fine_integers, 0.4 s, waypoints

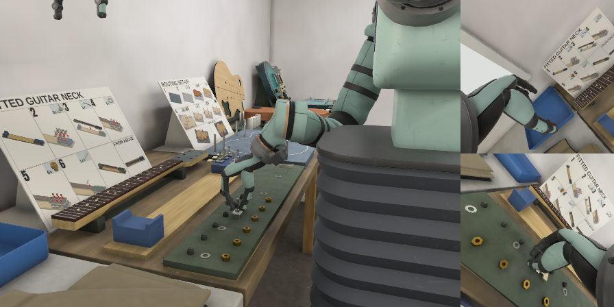R 309 73 41, 0 0 -100, 100 0 0, 6, tips 13 30 105, 18 49 105, 3 48 106. L 508 255 400, 0 0 -100, -100 0 0, 47, tips 13 2 104, 12 -80 105, 5 -36 62. Base. Camera 77 774 329, 32 -92 -24, -94 -33 0
30917,7304,4068,22232,22126,-15,602,1273,3004,10468,1752,4887,10544,342,4845,10560,50839,25499,39978,22182,-22241,31,4738,1268,167,10435,1229,-8018,10517,546,-3645,6239,0,0,0

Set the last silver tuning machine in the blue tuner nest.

31016,7053,1863,22262,22149,18,605,1288,2994,10476,1753,4874,10544,342,4864,10594,50822,25531,39992,22188,-22244,22,4728,1276,161,10438,1235,-7967,10518,548,-3645,6249,9,6,-1
